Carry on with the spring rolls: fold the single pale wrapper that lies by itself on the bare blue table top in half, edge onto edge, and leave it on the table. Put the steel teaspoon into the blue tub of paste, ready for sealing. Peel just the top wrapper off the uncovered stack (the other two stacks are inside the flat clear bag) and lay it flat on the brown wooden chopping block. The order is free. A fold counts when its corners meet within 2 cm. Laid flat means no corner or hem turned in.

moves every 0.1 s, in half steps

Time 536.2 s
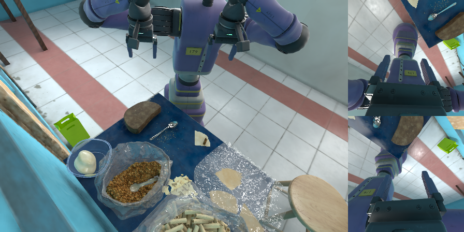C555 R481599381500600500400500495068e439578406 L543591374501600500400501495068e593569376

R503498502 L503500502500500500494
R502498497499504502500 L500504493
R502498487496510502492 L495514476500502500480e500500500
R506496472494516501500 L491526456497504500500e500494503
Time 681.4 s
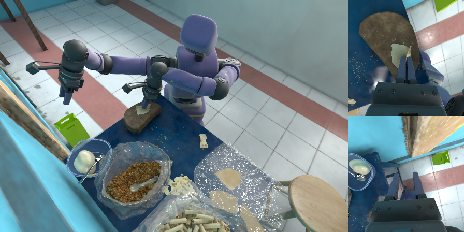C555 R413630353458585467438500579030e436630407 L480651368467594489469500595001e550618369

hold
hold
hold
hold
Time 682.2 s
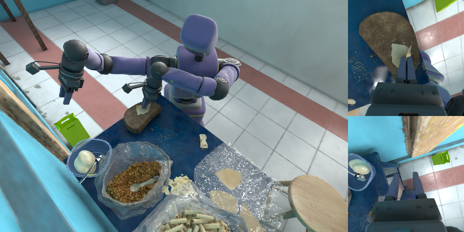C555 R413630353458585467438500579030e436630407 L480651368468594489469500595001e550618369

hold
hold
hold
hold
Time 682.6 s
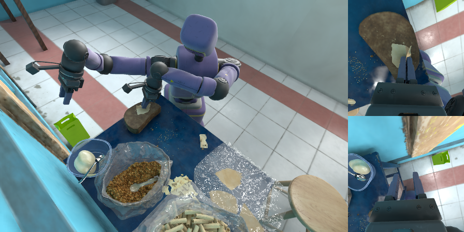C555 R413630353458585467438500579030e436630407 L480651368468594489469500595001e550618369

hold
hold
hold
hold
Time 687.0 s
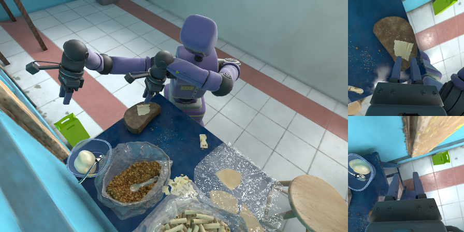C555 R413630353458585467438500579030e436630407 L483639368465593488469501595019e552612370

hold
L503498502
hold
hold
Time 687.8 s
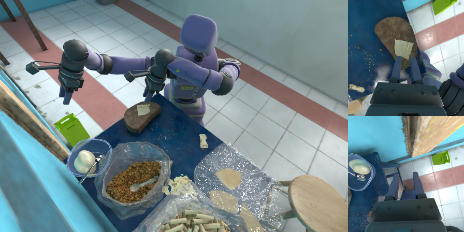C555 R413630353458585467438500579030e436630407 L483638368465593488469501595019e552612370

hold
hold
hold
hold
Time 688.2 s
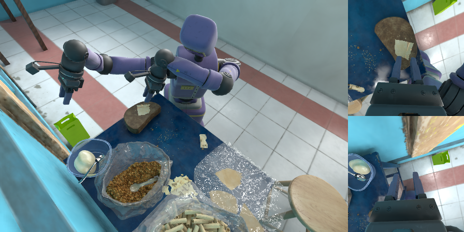C555 R413630353458585467438500579030e436630407 L483638368465593488469501595019e552612370

hold
hold
hold
hold
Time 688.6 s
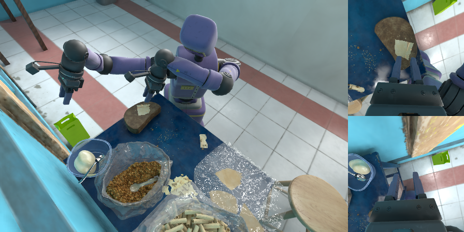C555 R413630353458585467438500579030e436630407 L483638368465593488469501595019e552612370

hold
hold
hold
hold
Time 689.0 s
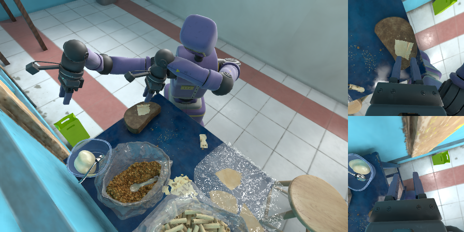C555 R413630353458585467438500579030e436630407 L483638368465593488469501595019e552612370

hold
hold
hold
hold
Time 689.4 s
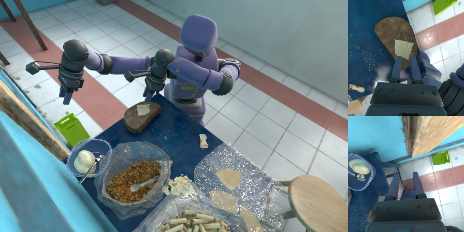C555 R413630353458585467438500579030e436630407 L483638368465593488469501595019e552612370

hold
hold
hold
hold
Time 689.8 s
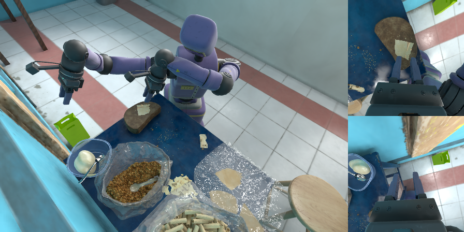C555 R413630353458585467438500579030e436630407 L483638368465593488469501595019e552612370

hold
hold
hold
hold
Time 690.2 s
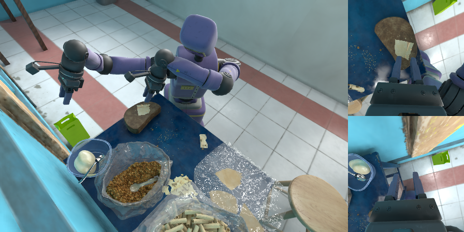C555 R413630353458585467438500579030e436630407 L483638368465593488469501595019e552612370

hold
hold
hold
hold
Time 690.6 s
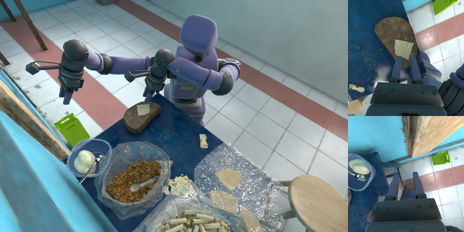C555 R413630353458585467438500579030e436630407 L483638368465593488469501595019e552612370

hold
hold
hold
hold
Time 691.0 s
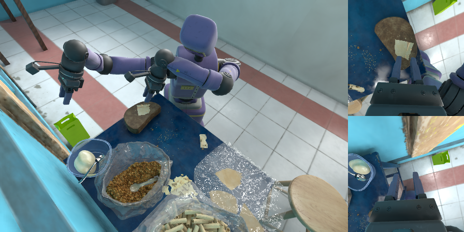C555 R413630353458585467438500579030e436630407 L483638368465593488469501595019e552612370

hold
hold
hold
hold
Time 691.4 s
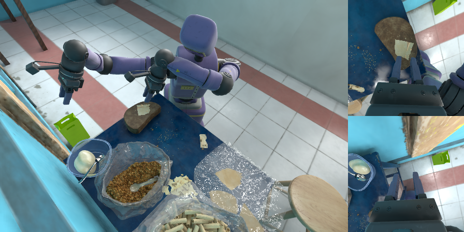C555 R413630353458585467438500579030e436630407 L483638368465593488469501595019e552612370

hold
hold
hold
hold
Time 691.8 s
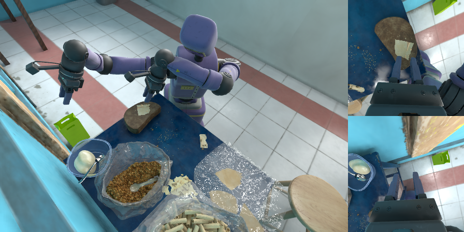C555 R413630353458585467438500579030e436630407 L483638368465593488469501595019e552612370

hold
hold
hold
hold
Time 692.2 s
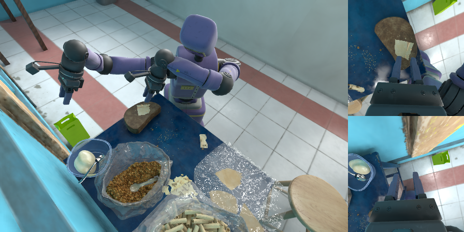C555 R413630353458585467438500579030e436630407 L483638368465593488469501595019e552612370

hold
hold
hold
hold
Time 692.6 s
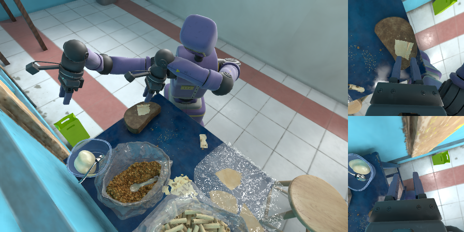C555 R413630353458585467438500579030e436630407 L483638368465593488469501595019e552612370

hold
hold
hold
hold
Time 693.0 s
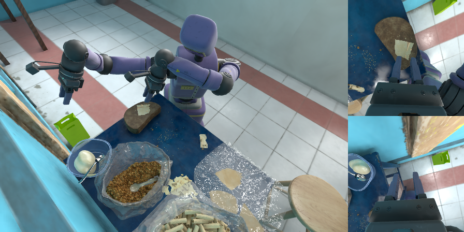C555 R413630353458585467438500579030e436630407 L483638368465593488469501595019e552612370

hold
hold
hold
hold
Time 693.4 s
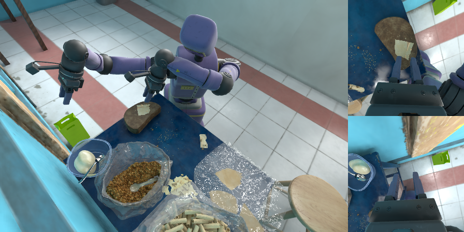C555 R413630353458585467438500579030e436630407 L483638368465593488469501595019e552612370

hold
hold
hold
hold
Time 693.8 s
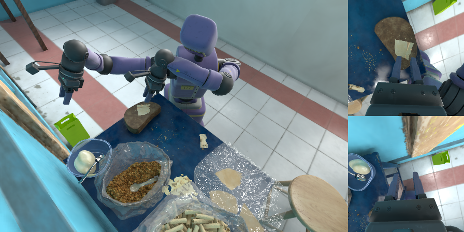C555 R413630353458585467438500579030e436630407 L483638368465593488469501595019e552612370

hold
hold
hold
hold
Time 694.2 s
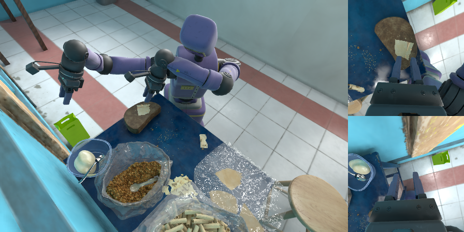C555 R413630353458585467438500579030e436630407 L483638368465593488469501595019e552612370

hold
hold
hold
hold
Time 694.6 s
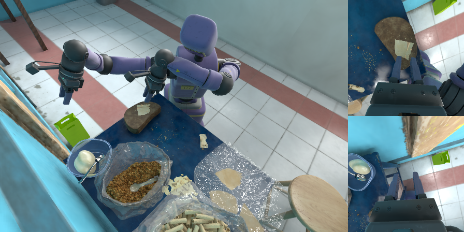C555 R413630353458585467438500579030e436630407 L483638368465593488469501595019e552612370

hold
hold
hold
hold
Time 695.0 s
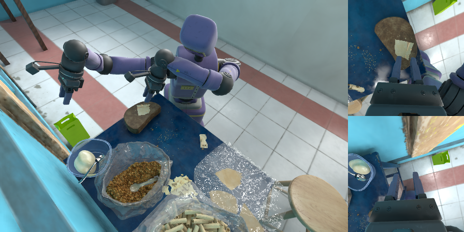C555 R413630353458585467438500579030e436630407 L483638368465593488469501595019e552612370

hold
hold
hold
hold
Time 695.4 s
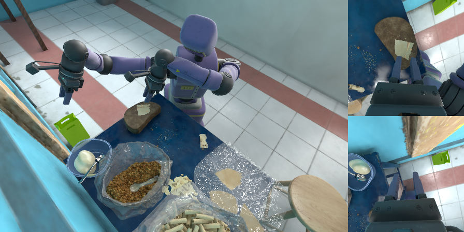C555 R413630353458585467438500579030e436630407 L483638368465593488469501595019e552612370

hold
hold
hold
hold
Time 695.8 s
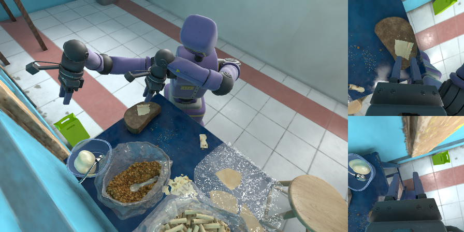C555 R413630353458585467438500579030e436630407 L483638368465593488469501595019e552612370

hold
hold
hold
hold
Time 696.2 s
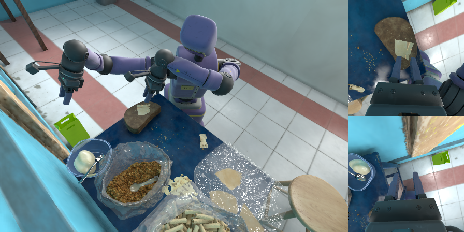C555 R413630353458585467438500579030e436630407 L483638368465593488469501595019e552612370

hold
hold
hold
hold
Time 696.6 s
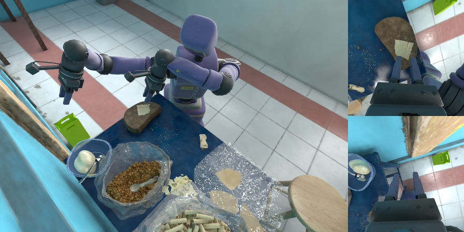C555 R413630353458585467438500579030e436630407 L483638368465593488469501595019e552612370

hold
hold
hold
hold
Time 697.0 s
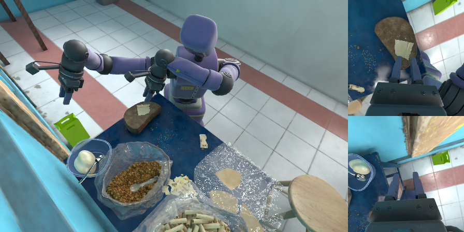C555 R413630353458585467438500579030e436630407 L483638368465593488469501595019e552612370

hold
hold
hold
hold
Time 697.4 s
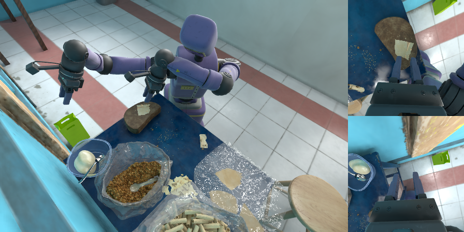C555 R413630353458585467438500579030e436630407 L483638368465593488469501595019e552612370

hold
hold
hold
hold
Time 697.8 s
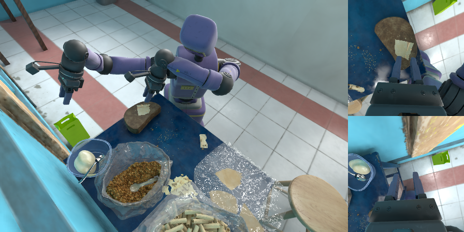C555 R413630353458585467438500579030e436630407 L483638368465593488469501595019e552612370

hold
hold
hold
hold
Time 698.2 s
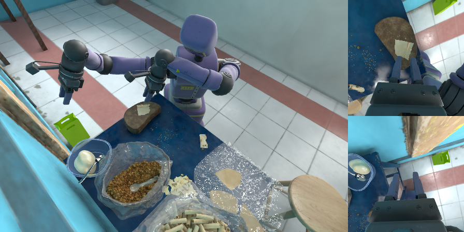C555 R413630353458585467438500579030e436630407 L483638368465593488469501595019e552612370

hold
hold
hold
hold
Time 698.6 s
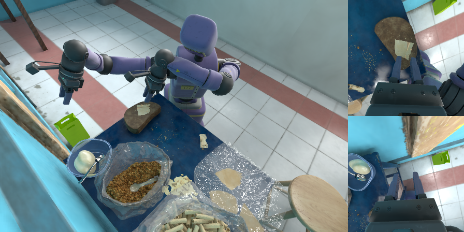C555 R413630353458585467438500579030e436630407 L483638368465593488469501595019e552612370

hold
hold
hold
hold
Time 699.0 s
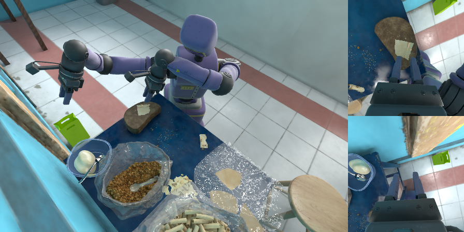C555 R413630353458585467438500579030e436630407 L483638368465593488469501595019e552612370

hold
hold
hold
hold
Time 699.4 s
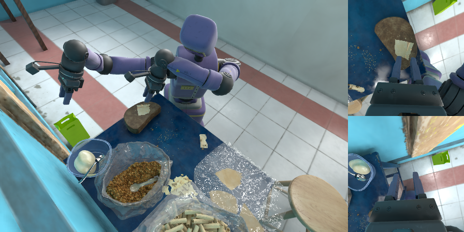C555 R413630353458585467438500579030e436630407 L483638368465593488469501595019e552612370

hold
hold
hold
hold
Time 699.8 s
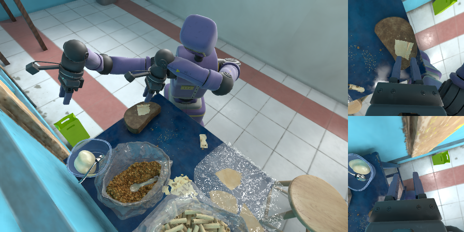C555 R413630353458585467438500579030e436630407 L483638368465593488469501595019e552612370

hold
hold
hold
hold
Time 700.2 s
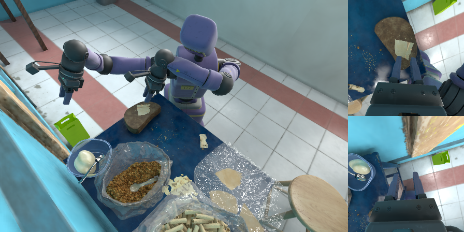C555 R413630353458585467438500579030e436630407 L483638368465593488469501595019e552612370

hold
hold
hold
hold
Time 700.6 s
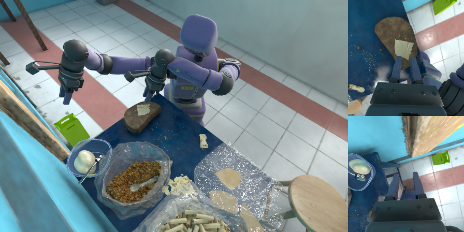C555 R413630353458585467438500579030e436630407 L483638368465593488469501595019e552612370

hold
hold
hold
hold
